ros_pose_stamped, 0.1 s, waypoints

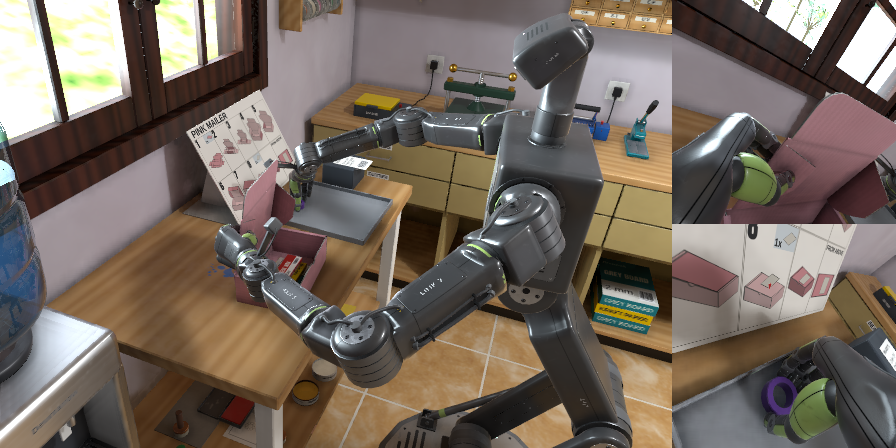R 641 -341 840, 0 0 -100, 46 -89 0, 42, tips 15 17 125, 21 73 126, 4 74 126, -13 68 122, -27 70 109. L 602 88 993, 12 -94 -32, -98 -5 -21, 1, tips 13 -40 123, 18 -56 125, 3 -56 123, -13 -55 122, -27 -57 109. Base. Camera 141 1022 1644, 22 -83 -52, -96 -29 5
right_pose: {position: {x: 0.6406, y: -0.3406, z: 0.8400}, orientation: {x: -0.971, y: -0.239, z: 0.000, w: 0.000}}
right_gripper: {position: 0.0416}
right_thumb: {thumb_x: 0.0146, thumb_y: 0.0169, thumb_z: 0.1247}
right_index: {index_x: 0.0206, index_y: 0.0735, index_z: 0.1258}
right_middle: {middle_x: 0.0041, middle_y: 0.0736, middle_z: 0.1256}
right_ring: {ring_x: -0.0128, ring_y: 0.0676, ring_z: 0.1219}
right_little: {little_x: -0.0270, little_y: 0.0702, little_z: 0.1092}
left_pose: {position: {x: 0.6018, y: 0.0876, z: 0.9932}, orientation: {x: 0.545, y: -0.602, z: 0.478, w: 0.334}}
left_gripper: {position: 0.0014}
left_thumb: {thumb_x: 0.0131, thumb_y: -0.0396, thumb_z: 0.1228}
left_index: {index_x: 0.0184, index_y: -0.0561, index_z: 0.1247}
left_middle: {middle_x: 0.0034, middle_y: -0.0560, middle_z: 0.1234}
left_ring: {ring_x: -0.0133, ring_y: -0.0552, ring_z: 0.1221}
left_little: {little_x: -0.0271, little_y: -0.0567, little_z: 0.1085}
base: {forward: 0.0000, left: 0.0000, turn_left: 0.000}

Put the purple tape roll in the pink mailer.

right_pose: {position: {x: 0.6406, y: -0.3403, z: 0.8406}, orientation: {x: -0.971, y: -0.240, z: 0.001, w: 0.003}}
right_gripper: {position: 0.0257}
right_thumb: {thumb_x: 0.0156, thumb_y: 0.0305, thumb_z: 0.1227}
right_index: {index_x: 0.0206, index_y: 0.0680, index_z: 0.1247}
right_middle: {middle_x: 0.0041, middle_y: 0.0706, middle_z: 0.1246}
right_ring: {ring_x: -0.0128, ring_y: 0.0672, ring_z: 0.1220}
right_little: {little_x: -0.0270, little_y: 0.0698, little_z: 0.1092}
left_pose: {position: {x: 0.6027, y: 0.0881, z: 0.9907}, orientation: {x: 0.546, y: -0.603, z: 0.472, w: 0.339}}
left_gripper: {position: 0.0000}
left_thumb: {thumb_x: 0.0139, thumb_y: -0.0654, thumb_z: 0.1101}
left_index: {index_x: 0.0196, index_y: -0.0390, index_z: 0.1169}
left_middle: {middle_x: 0.0045, middle_y: -0.0482, middle_z: 0.1197}
left_ring: {ring_x: -0.0127, ring_y: -0.0507, ring_z: 0.1198}
left_little: {little_x: -0.0271, little_y: -0.0566, little_z: 0.1085}
base: {forward: -0.0002, left: 0.0003, turn_left: 0.000}
